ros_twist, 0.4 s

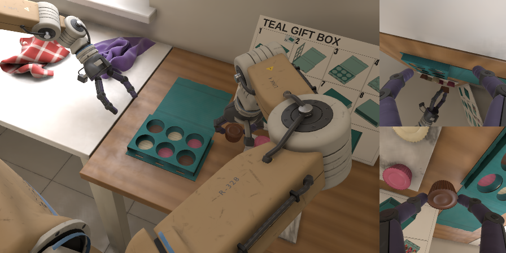R 551 -209 79, 26 17 -95, -54 84 0, 45, tips 0 -31 146, 0 30 147. L 495 117 43, -7 -78 -62, 94 15 -30, 93, tips 0 55 146, 0 -55 147. Base. Camera 17 -355 710, 58 30 -76, 53 -85 6

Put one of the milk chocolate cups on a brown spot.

right_twist: {linear: {x: -0.073, y: 0.232, z: -0.017}, angular: {x: 0.00, y: 0.01, z: 0.41}}
right_gripper: {position: 0.030}
right_thumb: {thumb_x: 0.000, thumb_y: 0.003, thumb_z: 0.000}
right_index: {index_x: 0.000, index_y: -0.003, index_z: -0.002}
left_twist: {linear: {x: 0.000, y: 0.000, z: 0.000}, angular: {x: 0.00, y: 0.00, z: 0.00}}
left_gripper: {position: 0.094}
left_thumb: {thumb_x: 0.000, thumb_y: 0.000, thumb_z: 0.000}
left_index: {index_x: 0.000, index_y: 0.000, index_z: 0.000}
cmd_vel: {linear: {x: 0.000, y: 0.000}, angular: {z: 0.000}}
